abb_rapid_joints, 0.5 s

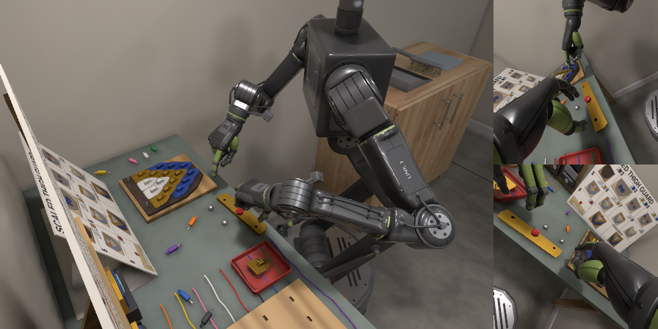R joints 36 7 -60 120 21 -95 31, 350 89 80, 1 0 -100, 73 68 1, 0, tips 33 78 94, 29 110 121, 5 40 64, -10 37 59, -22 38 55. L joints -38 41 37 135 90 -68 -44, 277 288 84, 16 -20 -97, -62 75 -25, 52, tips 15 -14 125, 23 -80 125, 6 -80 125, -10 -40 66, -21 -39 60. Torso joints 406. Base. Camera 293 935 753, 0 -78 -63, -100 2 -2
T_ROB_R: MoveAbsJ [36.3,6.6,-59.9,119.6,21.0,-94.6,31.0], vmax, fine, tool0;
T_ROB_R: g_MoveTo 0.0;
T_ROB_R: Set_thumb [33.2,77.9,94.0];
T_ROB_R: Set_index [28.8,110.0,121.4];
T_ROB_R: Set_middle [5.4,40.3,63.6];
T_ROB_R: Set_ring [-9.9,37.4,58.9];
T_ROB_R: Set_little [-21.8,37.9,54.7];
T_ROB_L: MoveAbsJ [-37.9,41.2,37.2,134.7,89.8,-68.2,-43.6], vmax, fine, tool0;
T_ROB_L: g_MoveTo 51.9;
T_ROB_L: Set_thumb [14.7,-13.5,124.7];
T_ROB_L: Set_index [23.4,-80.5,125.0];
T_ROB_L: Set_middle [6.5,-80.3,125.3];
T_ROB_L: Set_ring [-10.3,-39.7,65.9];
T_ROB_L: Set_little [-21.5,-39.1,59.7];
Set_torso [406.1];
Set_base [0.0,0.0,0.0];

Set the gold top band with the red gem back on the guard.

T_ROB_R: MoveAbsJ [32.7,7.5,-63.3,117.7,16.7,-89.9,31.7], vmax, fine, tool0;
T_ROB_R: Set_thumb [33.0,78.1,94.3];
T_ROB_R: Set_index [28.8,109.3,121.3];
T_ROB_R: Set_ring [-10.0,37.4,58.8];
T_ROB_R: Set_little [-21.6,38.0,54.8];
T_ROB_L: MoveAbsJ [-42.0,35.5,37.1,132.5,89.6,-67.6,-52.9], vmax, fine, tool0;
T_ROB_L: g_MoveTo 51.5;
T_ROB_L: Set_thumb [14.8,-13.6,124.7];
T_ROB_L: Set_index [23.4,-80.6,125.0];
T_ROB_L: Set_middle [6.0,-80.3,125.3];
T_ROB_L: Set_ring [-10.4,-39.8,66.2];
T_ROB_L: Set_little [-21.1,-39.2,59.1];
Set_base [0.1,0.0,0.0];
